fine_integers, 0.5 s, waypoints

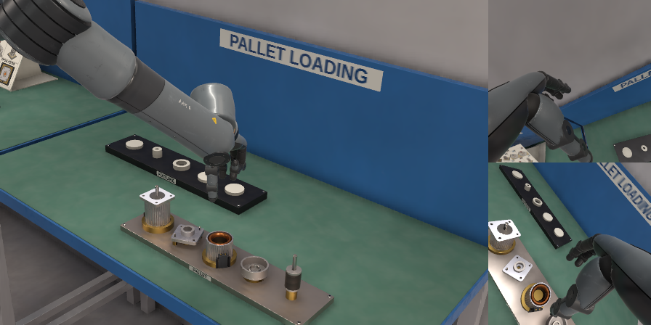R 237 -487 190, 0 -2 -100, 98 21 -1, 76, tips 17 0 124, 28 93 125, 6 93 125, -13 40 67. L 577 -54 647, 0 0 -100, -100 0 0, 96, tips 17 13 122, 29 -106 123, 6 -107 125, -18 -107 121. Camera -696 -1005 769, 80 40 -45, 47 -88 5
23699,-48656,19034,19721,24317,-246,7613,1696,9,12379,2774,9251,12493,560,9293,12462,-1313,4049,6668,57728,-5381,64709,-22221,22207,3,9600,1685,1263,12196,2906,-10597,12349,560,-10689,12459,-1799,-10703,12099

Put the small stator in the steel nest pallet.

done
